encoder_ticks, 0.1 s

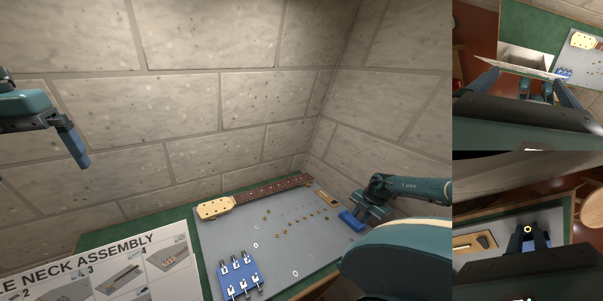R joints 37 88 -80 61 -68 53 -124, 262 -692 27, 0 0 -100, -100 1 0, 20. L joints 122 42 -91 99 117 -106 60, 414 184 448, 0 0 -100, 0 -100 0, 110. Torso joints 443. Base. Head -22 32. Camera 112 -33 609, 79 -32 -53, -37 -93 0
2472,3045,1140,2738,1278,2648,637,20,3440,2528,1008,3169,3384,842,2731,110,443,0,0,2048,1798,2413

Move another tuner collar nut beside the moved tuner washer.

2473,3046,1140,2739,1278,2649,638,8,3440,2528,1008,3169,3384,842,2730,110,443,0,0,2048,1798,2413
